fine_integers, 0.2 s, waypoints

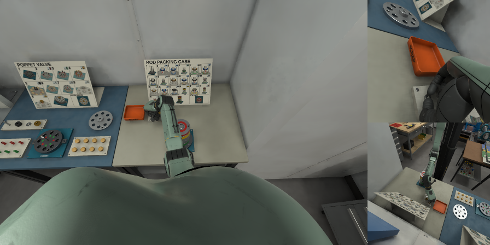R 456 535 11, 0 0 -100, 7 100 0, 1, tips 22 41 129, 24 70 131, 8 52 90, -13 49 80. Base. Head 34 58. Camera 87 39 878, 44 30 -85, 56 -83 0
45585,53469,1108,1136,31359,-23,86,2227,4141,12930,2421,7028,13093,804,5246,8982,-1328,4852,7974,0,0,0,5984,10104

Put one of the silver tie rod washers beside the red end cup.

45660,53433,1859,1137,31361,-21,37,2270,4386,12693,2546,6286,12845,808,5241,8390,-1328,4856,7483,-1,0,5,5959,10104
